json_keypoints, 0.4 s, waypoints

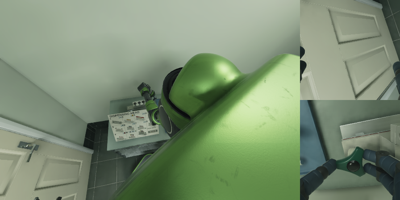R 450 -549 120, 0 -1 -100, 68 73 -1, 37, tips 0 -27 145, 12 26 146, -12 27 146. L 427 422 208, 68 18 -71, -68 -18 -71, 126, tips 0 75 145, 12 -74 147, -12 -74 147. Base. Head -52 55. Camera 77 -58 1014, 35 -45 -82, -79 -61 0
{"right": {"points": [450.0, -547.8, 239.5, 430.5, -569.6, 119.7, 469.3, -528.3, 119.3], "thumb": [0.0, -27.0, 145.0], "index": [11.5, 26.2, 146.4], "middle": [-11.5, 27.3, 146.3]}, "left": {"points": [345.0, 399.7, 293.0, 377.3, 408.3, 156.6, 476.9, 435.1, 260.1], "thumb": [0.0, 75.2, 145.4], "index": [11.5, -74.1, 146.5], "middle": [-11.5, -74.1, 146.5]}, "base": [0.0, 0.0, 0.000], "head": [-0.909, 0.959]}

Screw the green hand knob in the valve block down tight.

{"right": {"points": [448.4, -547.6, 239.5, 429.8, -557.4, 119.5, 467.5, -539.2, 119.5], "thumb": [0.0, -12.1, 140.9], "index": [11.5, 14.8, 143.6], "middle": [-11.5, 15.6, 143.4]}, "left": {"points": [345.1, 399.7, 292.9, 377.4, 408.4, 156.5, 477.0, 435.2, 259.9]}, "head": [-0.907, 0.959]}
